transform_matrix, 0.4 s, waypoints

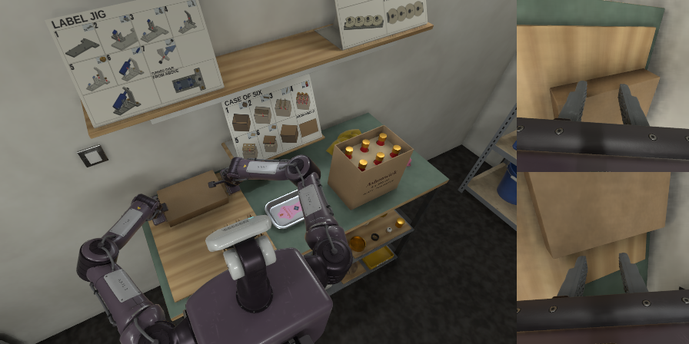R 725 -165 73, 53 3 -85, 85 0 53, 40. L 725 148 73, 52 -9 -85, 85 -1 53, 40. Base. Camera -200 89 1214, 61 -27 -75, -45 -89 -4
right matrix: -0.014 0.850 0.527 0.725 0.999 -0.004 0.033 -0.165 0.030 0.527 -0.849 0.073; gripper: 0.040
left matrix: 0.050 0.850 0.524 0.725 0.996 -0.006 -0.086 0.148 -0.070 0.526 -0.847 0.073; gripper: 0.040
base: 0.000 0.000 0.000

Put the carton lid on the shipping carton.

right matrix: -0.014 0.849 0.528 0.761 0.999 -0.004 0.033 -0.164 0.030 0.528 -0.848 0.037
left matrix: 0.051 0.849 0.526 0.762 0.996 -0.007 -0.086 0.147 -0.069 0.528 -0.846 0.035
